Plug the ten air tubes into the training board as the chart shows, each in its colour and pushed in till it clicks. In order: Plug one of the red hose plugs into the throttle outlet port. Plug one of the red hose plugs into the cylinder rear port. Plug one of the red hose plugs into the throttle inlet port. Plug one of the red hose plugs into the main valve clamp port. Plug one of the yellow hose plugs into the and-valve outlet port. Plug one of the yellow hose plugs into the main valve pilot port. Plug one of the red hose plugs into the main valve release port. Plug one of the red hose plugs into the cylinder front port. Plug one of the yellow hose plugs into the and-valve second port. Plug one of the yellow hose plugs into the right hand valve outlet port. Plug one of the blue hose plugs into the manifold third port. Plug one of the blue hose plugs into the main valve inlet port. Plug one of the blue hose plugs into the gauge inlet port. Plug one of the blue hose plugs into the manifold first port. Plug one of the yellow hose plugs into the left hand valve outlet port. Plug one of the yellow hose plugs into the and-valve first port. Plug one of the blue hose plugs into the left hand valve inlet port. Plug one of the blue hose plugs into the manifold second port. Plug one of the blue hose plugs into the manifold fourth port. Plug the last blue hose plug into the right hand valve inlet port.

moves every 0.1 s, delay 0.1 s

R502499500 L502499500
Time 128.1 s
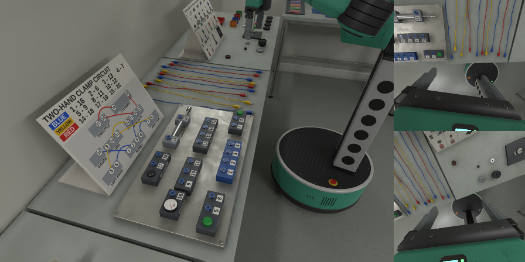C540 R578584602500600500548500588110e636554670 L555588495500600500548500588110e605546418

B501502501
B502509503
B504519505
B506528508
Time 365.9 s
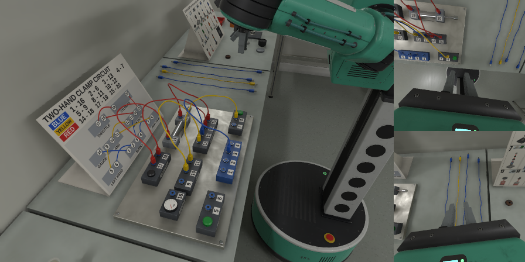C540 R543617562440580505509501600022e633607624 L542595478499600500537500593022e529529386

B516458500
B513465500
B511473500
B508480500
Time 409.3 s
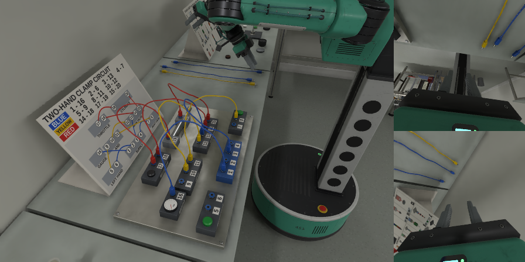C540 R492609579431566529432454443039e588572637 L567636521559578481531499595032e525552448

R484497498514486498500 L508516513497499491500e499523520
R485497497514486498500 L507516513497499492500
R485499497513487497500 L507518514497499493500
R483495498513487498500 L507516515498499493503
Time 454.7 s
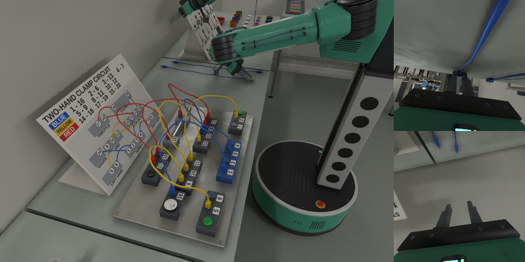C540 R472604587422559523471500404039e584556634 L571665548576560475532500595012e530593477

L505481495504501509500
L506479494505501511500
L505483493505501513500e492473490
L505488493505502513500
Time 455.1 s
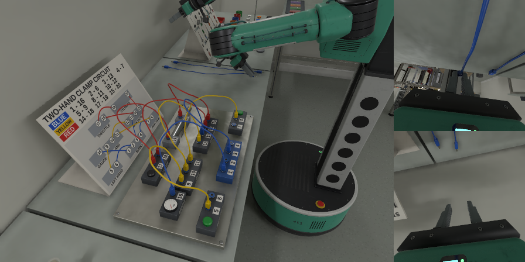C540 R472604587422558523471500404039e584556634 L573657546566572478533499594012e527584472

L504491493505502513500
R501501500500500500505 L504492493505501513500
R501509498 L503492492506501514500
R501519497500501500500 L503493491506502514500
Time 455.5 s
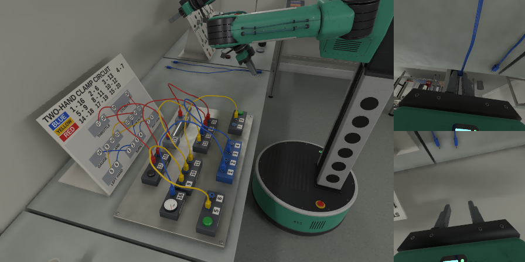C540 R472606587422558523471500404044e584557634 L574654543550585483535499594012e525574469

R501531496500502500500 L502494491505502513500
R500539496500504500500 L501494491505501513500e498479495
R500545495500504500500 L500495491505501513500
R501545495500504500500 L500496491505502514500
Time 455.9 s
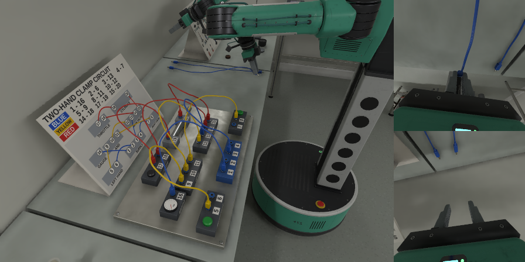C540 R472621585424559527467500406044e581566630 L574652540532594489538498593012e524566466

R503545494500504500500 L500497491505502514500
R503545494500504500500 L499498491506502514500
R503545494500503500500 L498498490506502513500
R502543494500503500500e494526481 L497498489505502513500
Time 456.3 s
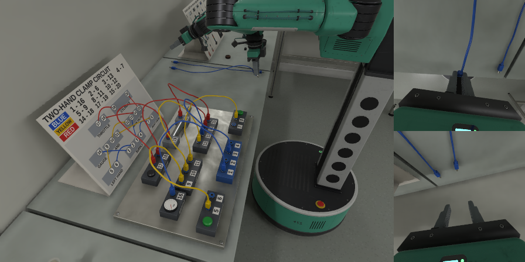C540 R472641583425559531462500408044e579578624 L573651536512599496541499591012e524560465

R501535494500503500500e495521482 L497498491504501511500
R500526495e496517484 L498498494503500508500
R501514498500501500500 L500499497501500504500
L501499499
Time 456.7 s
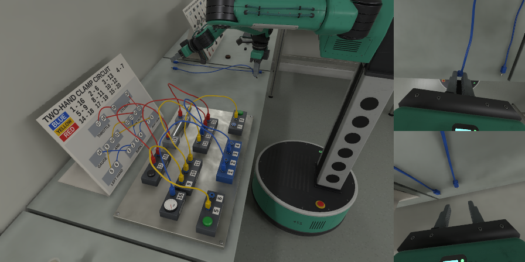C540 R472653581426559533459500409044e578584619 L572651533501600500542499591012e524557464

hold
hold
R501501500500500500479
R501504500501501501500
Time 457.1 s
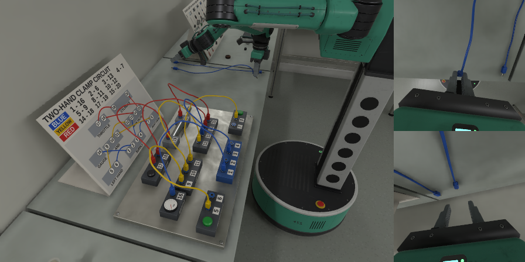C540 R472653581427559533459500409036e578584619 L572651533501600500542500591012e524557464

R501508500
R500510500500501500500
R501512500
R501513499
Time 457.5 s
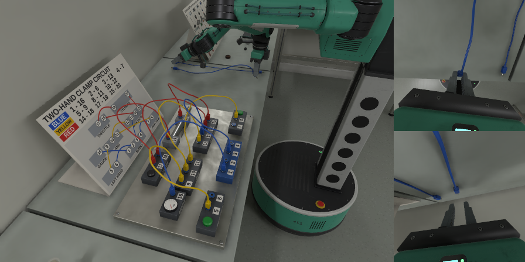C540 R472657581427559534458500409023e578587617 L572651533501600500542500591012e524557464

R501513500
R501512500
R501510500
R502508499
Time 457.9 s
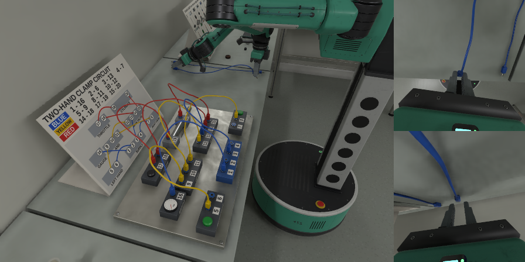C540 R472663581427559534458500409023e578591615 L572651533501600500542500591012e524557464

R502506500
R501504501
hold
hold
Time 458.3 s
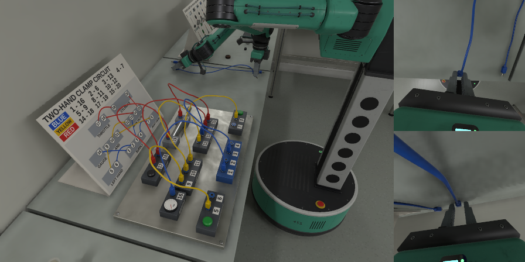C540 R472665581427559534458500409023e578592614 L572651533501600500542500591012e524557464

hold
R501499500500500500477
R501499500
hold
hold
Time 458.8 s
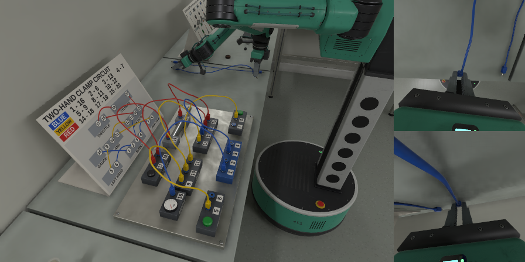C540 R472665581427559534458500409012e578592614 L572651533501600500542500591012e524557464

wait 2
R505489498499501501500
R510478497498503501500
R514466497495506502500
R517461496492509502500e502483515 L501499500501500501500
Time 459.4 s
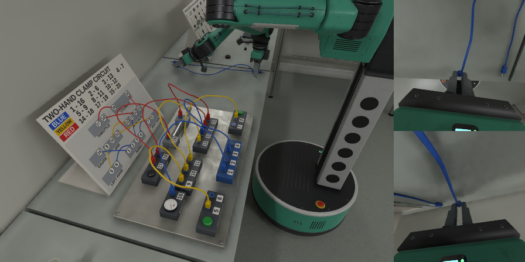C540 R475658580427559535454496411012e579589618 L572651533501600500542500591012e524557464

R519460497489511503500e503483516 L498496499501500502500
R519461498487513504500 L494493498501500503500
R519463500487514504500 L490489498501500504500
R519464500487514504500 L486486499502501504500
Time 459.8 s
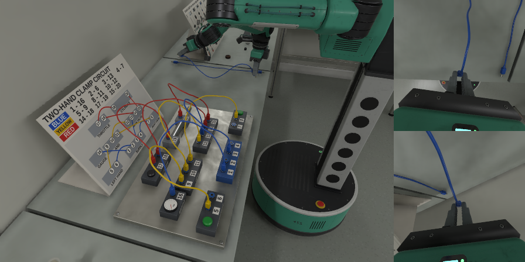C540 R483642579431562537440479423012e581583625 L570649532497600501542500591012e524555462

R520465500487514504500 L485484499503501505500e501484488
R520466501486515504500 L485484497503500506500e502483488
R519468502486514504500 L486484497502500506500
R518470503487514503500 L485484497502500505500
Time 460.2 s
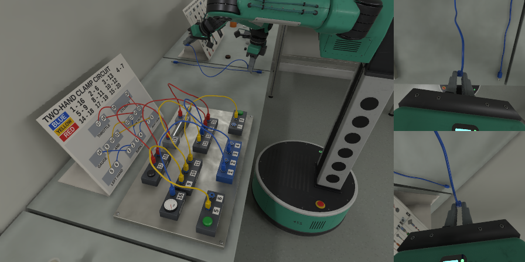C540 R491628579434565538428462442012e584581631 L563642531489599505542500591012e525548457

R517472504487514503500e505494508 L485483497502500505500
R518475504486514504500 L485484497503500506500
R518477504486514504500 L485484497503500506500
R518482503487514504500 L485484498502501505500
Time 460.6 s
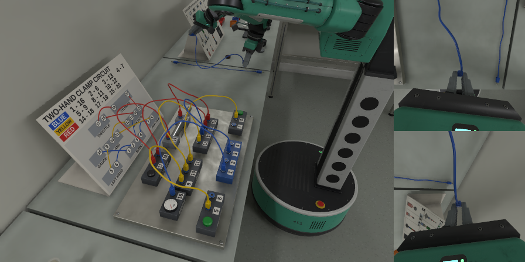C540 R498617581438570537421448466012e587580635 L556636530482598509542499591012e526543452

R516485502487514504500 L484483498502501505500
R516490501487514504500 L484484497502500506500
R516492500487514504500 L485484497503500506500
R516494500487514504500 L485484497503500506500
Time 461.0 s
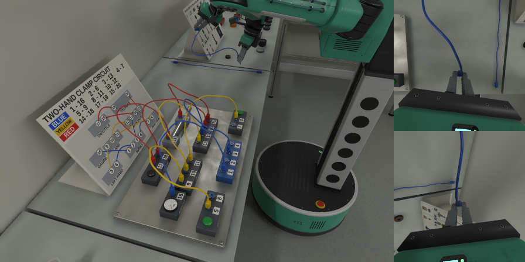C540 R504613581442573536420440493012e589583637 L549629529475596513543500590012e527539446

R516494500487514504500 L486484498502500505500
R516495500487514503500 L486485498502500505500
R516495499486513504500 L485485498503501506500
R516494500486513504500 L484484498503501506500e506491487
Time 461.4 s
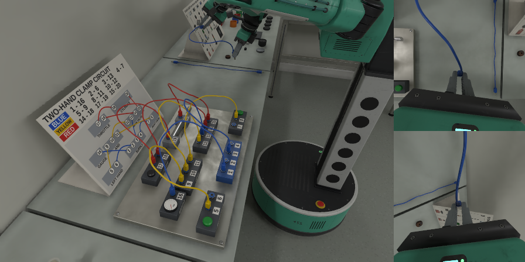C540 R510611581444577532425437521012e592587639 L543623528468593516544499590012e529536440

R517495500487514504500e506510504 L484484498502500505500
R516495500487514504500 L484483499502500505500
R515496499487514504500 L484483498503500506500
R516496499486514503500 L485483497503500506500
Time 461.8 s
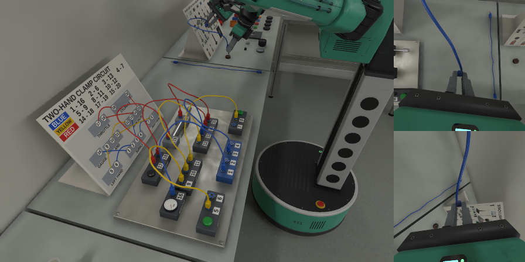C540 R517609581446579528436440547012e595592640 L536616528461590520544499590012e531532435

R516496499486514504500 L486483496502500506500
R515496500487513504500 L486483497502500505500
R515497500487513504500 L486484498503500505500
R515496499487514504500 L485484498503500506500e505495488
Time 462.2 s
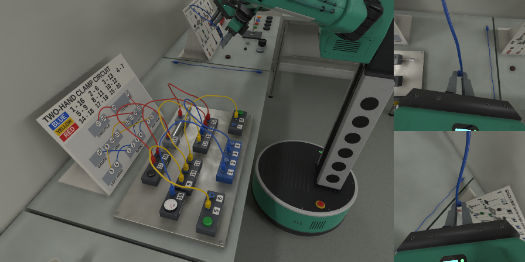C540 R523608581446581522450448570012e598598641 L529610526454586523544499590012e534531429

R514496499487514504500e507502506 L485483497502501506500e506494489
R514496499487514504500e507497509 L485483497502501505500e505496489
R514496499486514504500e508499508 L488487498502500504500e504498491
R514498499486513503500e509498509 L492490499502500504500
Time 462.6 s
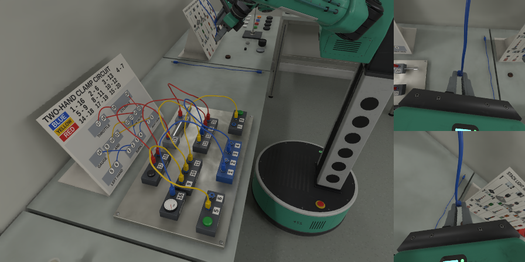C540 R528606580446582518469461587012e601599644 L523604525448582526545500589012e536529425

R514498499487513503500e509501508
R514498499487513504500e509508504 L500498500
R514499499486514504500
R513498499486514504500
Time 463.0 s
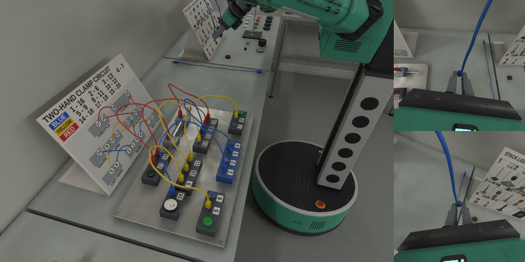C540 R534606580444582512489478597012e605601646 L522603525447580527545500589012e536528424

R512497499487514504500e510503506
R512498499488513504500e510498509
R510498499490511503500e508501506
R509500499492508502500
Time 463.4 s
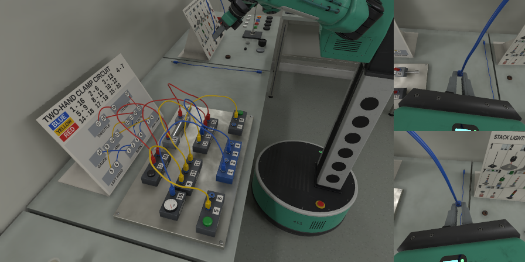C540 R538606580442581508508496600012e609603648 L522603525447580527545500589012e536528424

R505499500495504501500
hold
hold
hold
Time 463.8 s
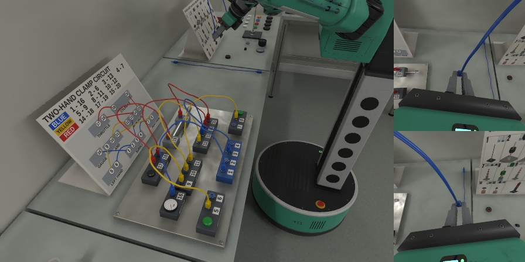C540 R539606580442581507512500599012e610604648 L522603525447580527545500589012e536528424

B500501500
B498505500
B496512500
B494519500
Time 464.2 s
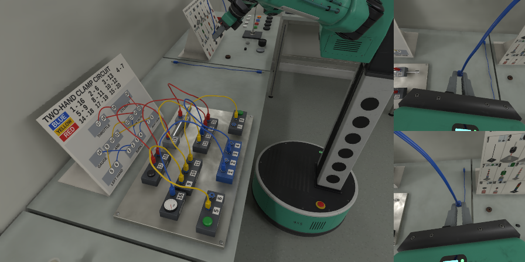C540 R539606578442581506512500599012e610604646 L522603524447580527545500589012e536528422

B493525500
B491531500
B489537500
B487542500
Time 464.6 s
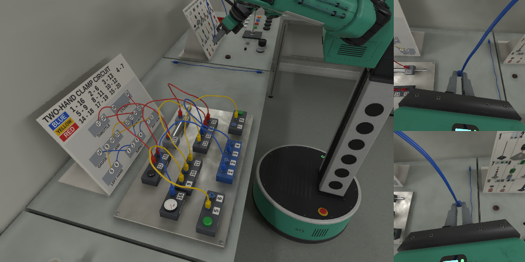C540 R538606565442581507511500599012e609604633 L521603510447580527545500589012e536528409

B485547501
B484552501
B482557500
R500499498 B481560500
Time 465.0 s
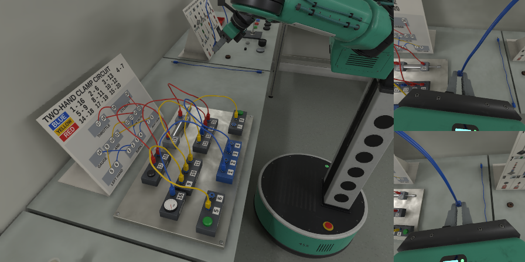C540 R537606543442581507511500599012e608604611 L520603488447580527545500589012e535528386

B480564500
B480567501
L501499499 B479570500
B478571500
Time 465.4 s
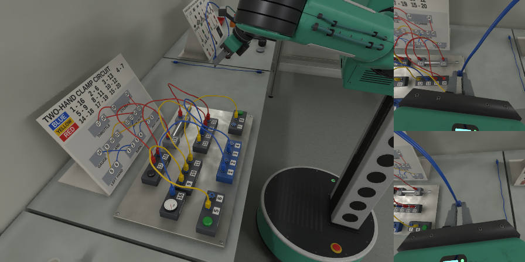C540 R536606513442581507511500599012e607604582 L519603459447580527545500589012e534528357

B478572500
B477573501
B477573501
B477573501
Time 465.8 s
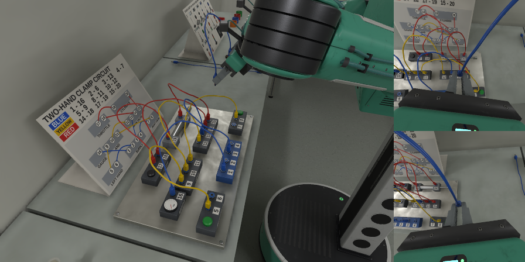C540 R535606481442581507511500599012e605604550 L517603427447580527545500589012e533528325

B478571500
B479570500
B479568500
B480565501
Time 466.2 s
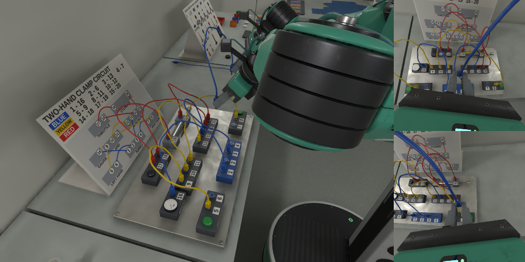C540 R533606451442581507511500599012e604604519 L516603396447580527545500589012e531528295

B481562501
B482558501
B483554500
B485549500
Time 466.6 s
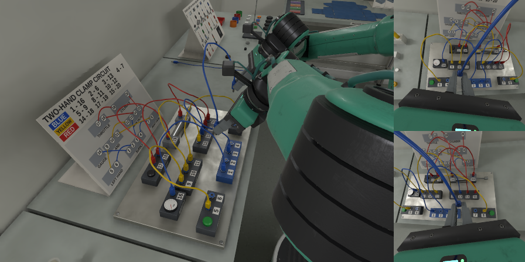C540 R532606424442581507511500599012e603604494 L515603370447580527545500589012e530528269

B487544500
B488538500
B490532500
B492527500
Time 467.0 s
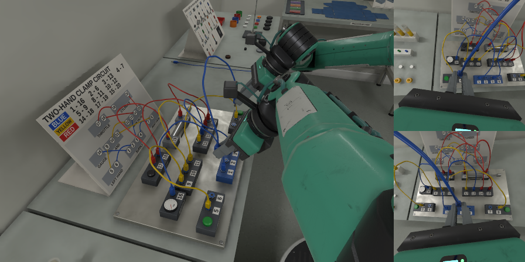C540 R531606407442581507511500599012e602604476 L514603353447580527545500589012e530528252

B494521500
B496514500
B498507500
hold
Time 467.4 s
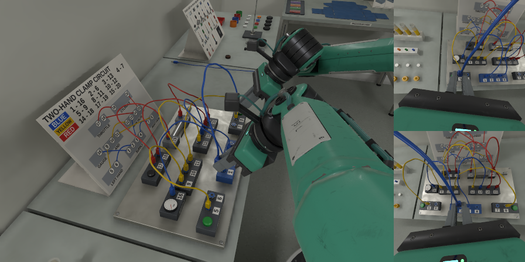C540 R531606400442581507511500599012e602604470 L514603346447580527545500589012e529528245

hold
hold
hold
hold
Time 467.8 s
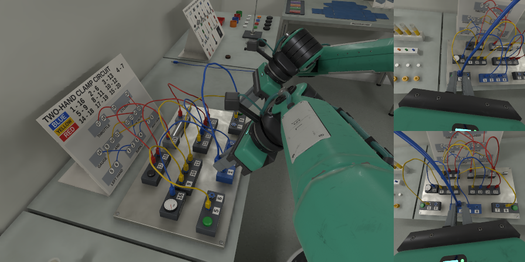C540 R531606401442581506511500599012e602604470 L514603346447580527545500589012e529528245

hold
hold
hold
R500508499500501500500 L501504500
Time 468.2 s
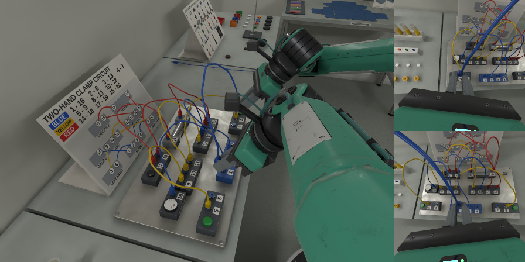C540 R531606401442581506511500599012e602604470 L514603346447580527545500589012e529528245

R499517498500502500500 L501509499500501500500
R498528497500504500500 L501515499500502500500
R498536496500505501500 L501518499500502500500
R497540496500506501500 L502520500500502500500
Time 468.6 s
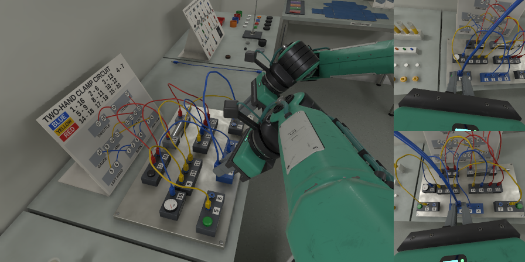C540 R530617400442581509516500599012e604610468 L514608346447580528546500589012e528532245

R497540498500505500500 L502519500500502500500e495511504
R496539500500504500500 L502520499500502500500e496510503
R494539501500503500500 L502520498500502500500
R494539501e510513497 L502520498500502500500
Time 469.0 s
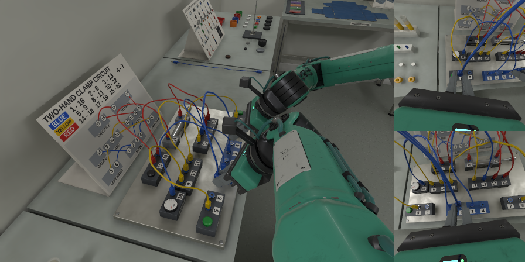C540 R528634400443581513522500597012e608618465 L514617346448580529549500587012e526537246

R494539500500501501500e510511497 L502518499500502500500
R497532500500501501500 L502515500
R500523500 L502511500500501500500
R501511500 L502506500
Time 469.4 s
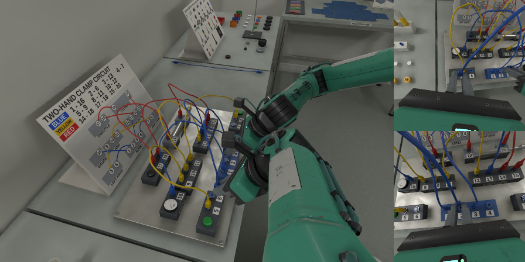C540 R526647400443581514524500597012e612622464 L515624346449581530551500586012e525541246

hold
hold
hold
hold
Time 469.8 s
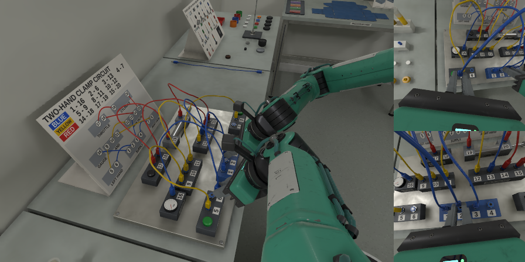C540 R526648400443581514524500597012e613622464 L515625346449581530551500586012e525542246

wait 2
R502500500
R503501499
R504502499
hold
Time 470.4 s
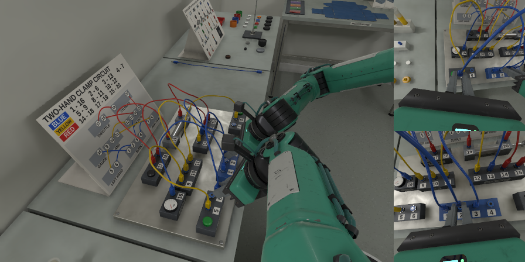C540 R526649399442581514523500597012e613623464 L515624346449581530551500586012e525542246

R502502501
R502503501
R502505501
R501505500
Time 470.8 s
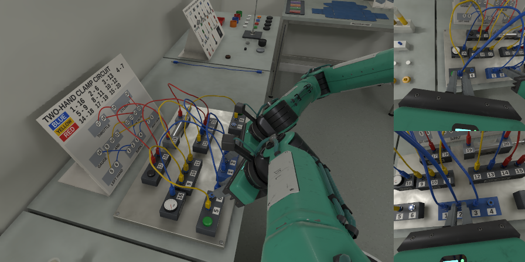C540 R527650400443581514524500597012e614623464 L515624346449581530551500586012e525542246

R501505499
R501505500
R501506500
R500507500
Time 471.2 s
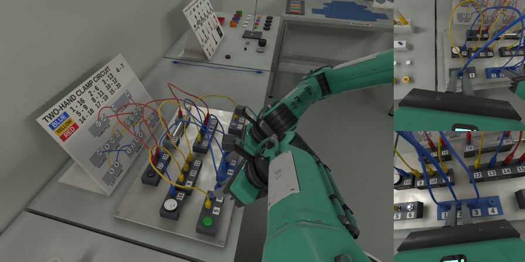C540 R527652399442580514524500597012e615624464 L515624346449581530551500586012e525542246

R500508500
R501509500
R500510500
R500510500
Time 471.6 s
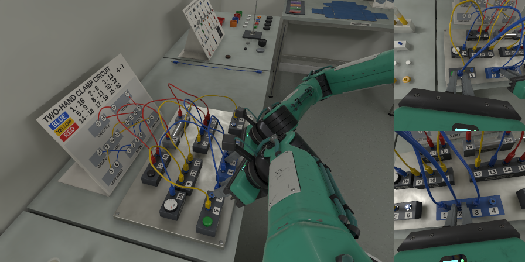C540 R527653399442580514524500597012e615625464 L515624346449581530551500586012e525542246

R500510500
hold
hold
R500507500
R501503500
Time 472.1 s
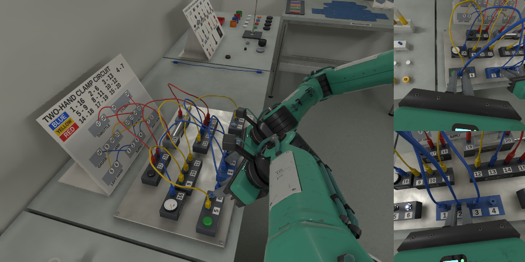C540 R527653399441580514524500597012e615625464 L515624345449581530551500586012e525542247

R501500500
R501498500
hold
R500497500
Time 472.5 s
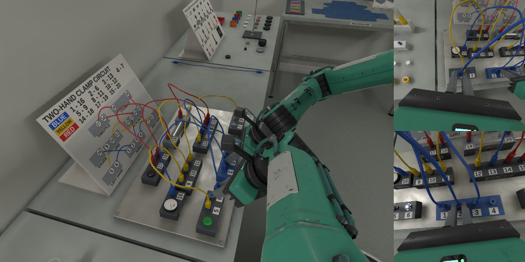C540 R527653399443581514523500597012e615625464 L515625346449581530551500586012e525542246

hold
hold
R501498500500500501514
R501499500500500501510
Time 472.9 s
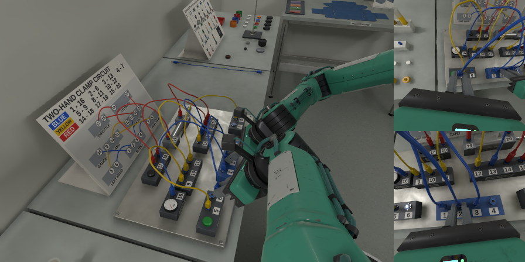C540 R527653399443581514523500597012e615624464 L515624346449581530551500586012e525542246

hold
R503500499
R509496498 L502500506500499500500
R516489496e501496504 L504501514500498500500
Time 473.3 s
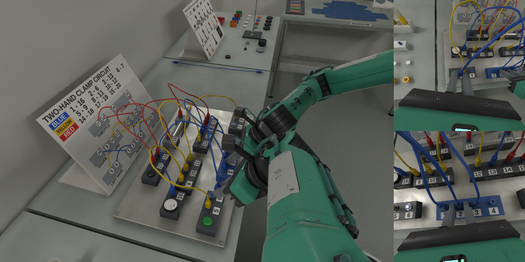C540 R527653399442581514523500597022e615625464 L515624345449581530551500586012e525542246

R519477498500498500500 L506505523500497500500
R517466502500496500500 L507509528500496500500e488506540
R513460509500494500500 L505514529500494500500e488509543
R509457515500493500500 L502518527500494500500
